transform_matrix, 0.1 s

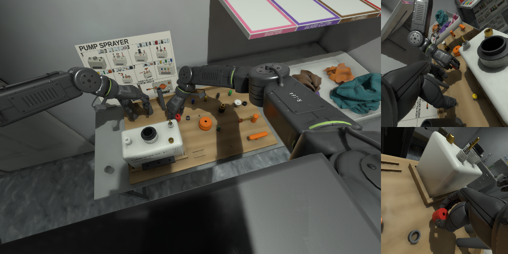R 505 -59 76, 0 0 -100, -51 86 0, 22, tips 13 20 104, 20 55 105, 5 56 105, -8 33 49, -18 33 44. L 511 88 192, 0 0 -100, -18 98 0, 49, tips 12 -8 104, 20 -69 105, 5 -70 105, -8 -34 55, -18 -33 50. Base. Head -15 61. Camera 118 -16 682, 46 -13 -88, -26 -97 0
right matrix: -0.861 -0.509 0.003 0.505 -0.509 0.861 0.003 -0.059 -0.004 0.001 -1.000 0.076; gripper: 0.022; thumb: 0.013 0.020 0.104; index: 0.020 0.055 0.105; middle: 0.005 0.056 0.105; ring: -0.008 0.033 0.049; little: -0.018 0.033 0.044
left matrix: -0.984 -0.178 0.000 0.511 -0.178 0.984 -0.003 0.088 0.001 -0.002 -1.000 0.192; gripper: 0.049; thumb: 0.012 -0.008 0.104; index: 0.020 -0.069 0.105; middle: 0.005 -0.070 0.105; ring: -0.008 -0.034 0.055; little: -0.018 -0.033 0.050
base: 0.000 0.000 0.000
head: -0.264 1.068

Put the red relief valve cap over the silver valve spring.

right matrix: -0.833 -0.553 0.002 0.499 -0.553 0.833 0.003 -0.056 -0.004 0.001 -1.000 0.126; gripper: 0.008; thumb: 0.014 0.039 0.099; index: 0.018 0.045 0.102; middle: 0.005 0.047 0.102; little: -0.017 0.033 0.044
left matrix: -0.984 -0.178 0.000 0.511 -0.178 0.984 -0.002 0.088 0.000 -0.002 -1.000 0.192; index: 0.020 -0.070 0.105; ring: -0.009 -0.034 0.055; little: -0.017 -0.033 0.049
